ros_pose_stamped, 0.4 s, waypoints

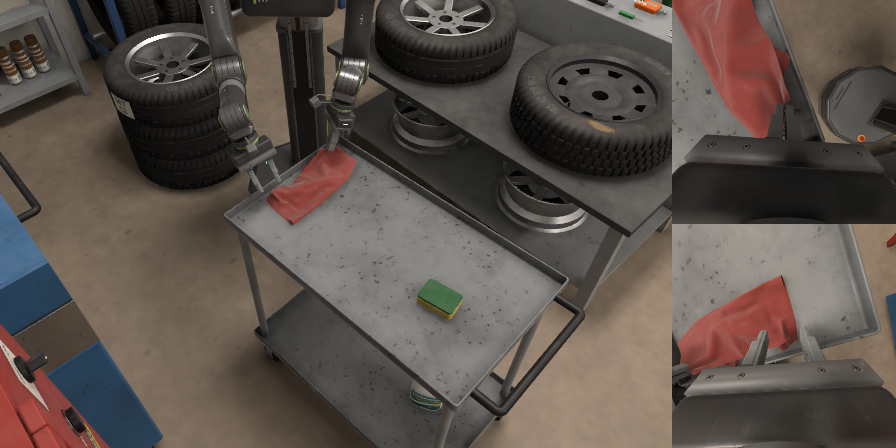R 649 -11 868, 20 35 -92, 55 -81 -19, 45. L 465 148 845, 21 -25 -95, -92 -37 -10, 2. Camera 1772 280 2001, -65 -6 -76, -6 100 -3
right_pose: {position: {x: 0.6489, y: -0.0107, z: 0.8682}, orientation: {x: -0.941, y: -0.270, z: -0.148, w: 0.142}}
right_gripper: {position: 0.0448}
left_pose: {position: {x: 0.4645, y: 0.1484, z: 0.8447}, orientation: {x: 0.812, y: -0.561, z: 0.158, w: 0.045}}
left_gripper: {position: 0.0021}

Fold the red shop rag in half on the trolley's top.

right_pose: {position: {x: 0.6452, y: -0.0311, z: 0.8932}, orientation: {x: -0.965, y: -0.168, z: -0.061, w: 0.192}}
left_pose: {position: {x: 0.4745, y: 0.1490, z: 0.8947}, orientation: {x: 0.815, y: -0.539, z: 0.212, w: 0.027}}
left_gripper: {position: 0.0039}
